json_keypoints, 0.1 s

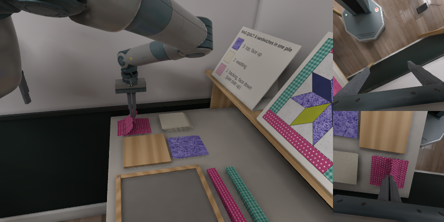R 606 -159 72, 0 0 -100, -33 94 0, 2. L 443 277 193, 0 0 -100, 0 100 0, 128. Base. Camera -222 -438 598, 85 13 -51, 15 -99 1
{"right": {"points": [605.4, -158.8, 191.5, 609.5, -169.3, 71.6, 602.3, -148.4, 71.5]}, "left": {"points": [443.0, 277.1, 313.3, 442.8, 351.0, 193.2, 442.8, 203.0, 193.3]}, "base": [0.0, 0.0, 0.000]}

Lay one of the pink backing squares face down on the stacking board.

{"right": {"points": [602.3, -148.0, 224.6, 605.5, -157.5, 104.6, 599.0, -138.6, 104.6]}, "left": {"points": [442.8, 277.1, 313.3, 442.7, 351.1, 193.3, 442.8, 203.1, 193.3]}}
